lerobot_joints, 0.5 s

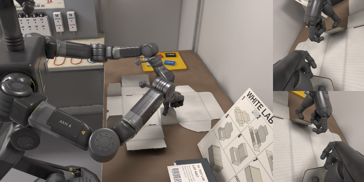R joints 67 30 -53 79 69 -66 -9, 607 -111 43, 4 5 -100, 68 73 6, 28, tips 17 17 106, 16 77 107, 6 44 75, -10 40 66, -21 39 59. L joints 71 17 -54 65 73 -67 -23, 622 33 42, 3 -5 -100, -52 85 -6, 29, tips 17 -17 107, 16 -77 108, 6 -44 74, -10 -40 66, -22 -39 60. Torso joints 276. Base. Camera 302 -920 720, 16 82 -56, 98 -20 -1
{"right_j1.pos": 66.8, "right_j2.pos": 29.7, "right_j3.pos": -52.9, "right_j4.pos": 79.3, "right_j5.pos": 68.6, "right_j6.pos": -66.5, "right_j7.pos": -9.2, "right_grip.pos": 29, "right_thumb_x.pos": 16.7, "right_thumb_y.pos": 17.2, "right_thumb_z.pos": 106.4, "right_index_x.pos": 16.1, "right_index_y.pos": 77.1, "right_index_z.pos": 107.2, "right_middle_x.pos": 6.0, "right_middle_y.pos": 43.8, "right_middle_z.pos": 74.5, "right_ring_x.pos": -9.8, "right_ring_y.pos": 40.2, "right_ring_z.pos": 66.4, "right_little_x.pos": -20.8, "right_little_y.pos": 39.3, "right_little_z.pos": 59.4, "left_j1.pos": 71.0, "left_j2.pos": 17.0, "left_j3.pos": -54.2, "left_j4.pos": 65.0, "left_j5.pos": 72.8, "left_j6.pos": -67.4, "left_j7.pos": -23.1, "left_grip.pos": 30, "left_thumb_x.pos": 17.3, "left_thumb_y.pos": -16.8, "left_thumb_z.pos": 106.7, "left_index_x.pos": 16.1, "left_index_y.pos": -77.3, "left_index_z.pos": 107.5, "left_middle_x.pos": 6.4, "left_middle_y.pos": -43.7, "left_middle_z.pos": 74.2, "left_ring_x.pos": -10.0, "left_ring_y.pos": -40.2, "left_ring_z.pos": 65.8, "left_little_x.pos": -21.5, "left_little_y.pos": -39.3, "left_little_z.pos": 59.8, "t1.pos": 275.7, "forward.pos": 0.0, "left.pos": 0.0, "turn_left.pos": 0.0}

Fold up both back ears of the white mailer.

{"right_j1.pos": 63.2, "right_j2.pos": 28.5, "right_j3.pos": -54.8, "right_j4.pos": 80.8, "right_j5.pos": 58.8, "right_j6.pos": -62.4, "right_j7.pos": 2.6, "right_grip.pos": 31, "right_thumb_x.pos": 16.7, "right_thumb_y.pos": 15.3, "right_thumb_z.pos": 106.3, "right_index_x.pos": 16.2, "right_index_y.pos": 77.4, "right_index_z.pos": 107.1, "right_middle_x.pos": 6.8, "right_middle_y.pos": 43.7, "right_middle_z.pos": 74.1, "right_ring_x.pos": -9.8, "right_ring_y.pos": 40.5, "right_ring_z.pos": 65.6, "right_little_x.pos": -21.3, "right_little_y.pos": 39.5, "right_little_z.pos": 59.9, "left_j1.pos": 68.1, "left_j2.pos": 17.2, "left_j3.pos": -57.8, "left_j4.pos": 67.8, "left_j5.pos": 65.6, "left_j6.pos": -60.9, "left_j7.pos": -10.9, "left_grip.pos": 31, "left_thumb_x.pos": 16.6, "left_thumb_y.pos": -15.1, "left_thumb_z.pos": 107.0, "left_index_x.pos": 16.2, "left_index_y.pos": -77.7, "left_index_z.pos": 107.3, "left_middle_x.pos": 6.3, "left_middle_y.pos": -43.4, "left_middle_z.pos": 74.2, "left_ring_x.pos": -9.7, "left_ring_y.pos": -40.2, "left_ring_z.pos": 65.9, "left_little_x.pos": -21.1, "left_little_y.pos": -39.2, "left_little_z.pos": 60.0, "t1.pos": 275.8, "forward.pos": -0.2, "left.pos": -0.1, "turn_left.pos": 0.0}
